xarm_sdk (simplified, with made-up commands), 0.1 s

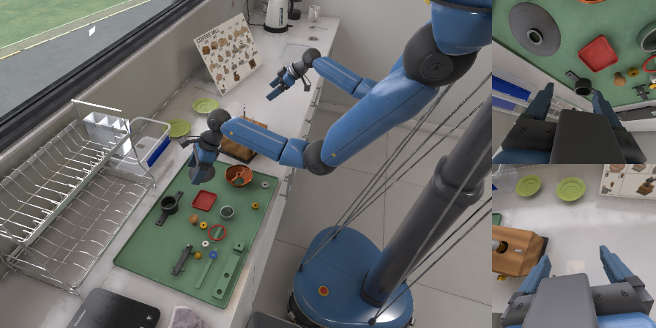R 621 -206 1002, 61 24 -75, 36 -93 0, 94. L 618 339 968, 30 34 -89, -75 66 0, 74. Base. Camera 91 845 1737, 37 -59 -71, -84 -54 1
right.set_servo_cartesian([621.0, -206.0, 1002.4, -180.0, -41.2, 20.9])
right.set_gripper_position(850)
left.set_servo_cartesian([618.2, 339.3, 967.9, -179.9, 26.6, -131.2])
left.set_gripper_position(673)
base.move(0.0, 0.0, 0.0)

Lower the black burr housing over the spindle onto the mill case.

left.set_servo_cartesian([630.9, 381.3, 958.3, -179.9, 26.7, -130.3])
left.set_gripper_position(696)
